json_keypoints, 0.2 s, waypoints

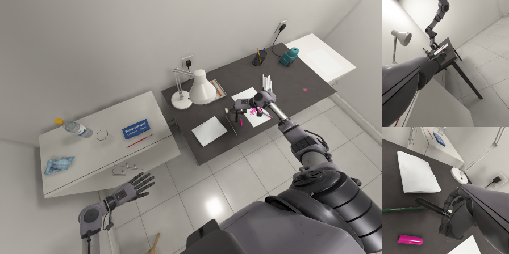R 411 -505 822, 0 0 -100, 71 71 0, 4, tips 16 31 108, 22 56 109, 5 45 63, -12 43 56, -28 40 51. L 284 244 846, 2 -29 -96, -9 95 -29, 29, tips 56 -104 75, 30 -143 97, 5 -154 102, -20 -145 97, -44 -122 85. Base. Camera 209 -27 1615, 31 -18 -93, -50 -87 0
{"right": {"points": [410.4, -505.0, 941.7, 402.2, -513.6, 821.7, 419.2, -496.6, 821.7], "thumb": [15.6, 31.3, 107.9], "index": [21.7, 56.1, 109.0], "middle": [5.0, 44.5, 62.8], "ring": [-11.8, 42.9, 56.0], "little": [-27.6, 39.6, 50.8]}, "left": {"points": [280.9, 279.3, 960.3, 281.6, 267.5, 838.3, 285.9, 220.5, 852.9], "thumb": [55.6, -103.8, 74.7], "index": [30.2, -142.8, 97.1], "middle": [5.0, -153.5, 102.1], "ring": [-20.1, -144.7, 97.1], "little": [-44.2, -121.7, 85.2]}, "base": [0.0, 0.0, 0.000]}

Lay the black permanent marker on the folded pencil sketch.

{"right": {"points": [410.4, -505.8, 942.0, 403.6, -512.8, 822.0, 417.7, -498.7, 822.0], "thumb": [16.6, 35.6, 106.6], "index": [21.8, 51.8, 106.8], "middle": [5.0, 44.1, 63.1], "ring": [-11.7, 43.0, 56.0], "little": [-27.4, 39.7, 50.7]}, "left": {"points": [280.9, 278.5, 960.1, 281.6, 266.8, 838.2, 285.9, 219.9, 852.7], "thumb": [55.7, -104.2, 74.9], "index": [30.2, -142.1, 97.7], "ring": [-20.1, -145.0, 97.7], "little": [-44.5, -121.1, 86.1]}, "base": [0.8, 16.8, 0.000]}
